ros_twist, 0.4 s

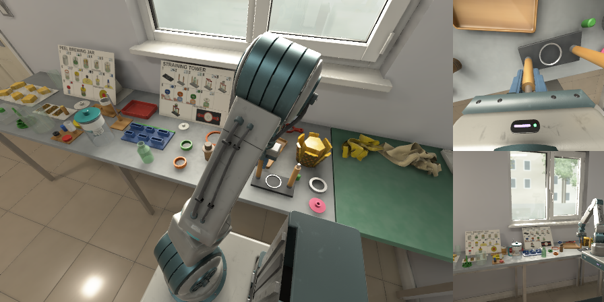R -32 -418 115, 0 0 -100, -99 17 0, 21. Base. Head -72 49. Camera -52 76 733, 21 -63 -75, -95 -32 0

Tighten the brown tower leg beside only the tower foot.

twist: {linear: {x: 0.002, y: -0.001, z: 0.000}, angular: {x: 0.00, y: 0.00, z: -1.07}}
gripper: {position: 0.000}
cmd_vel: {linear: {x: 0.000, y: 0.000}, angular: {z: 0.000}}
head: {pan: 0.00, tilt: 0.00}
